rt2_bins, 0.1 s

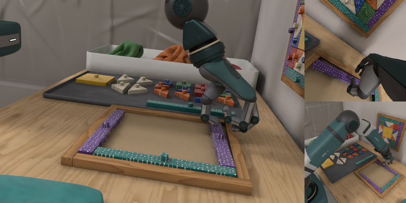R 685 -102 828, -8 5 -100, 97 -24 -9, 11, tips 17 29 107, 17 66 108, 6 43 74. Base. Camera 586 -661 1033, -7 96 -28, 99 10 9

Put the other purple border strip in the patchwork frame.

0 128 128 128 126 128 133 227 128 128 128 128 128 128 128 128 128 128 128 128
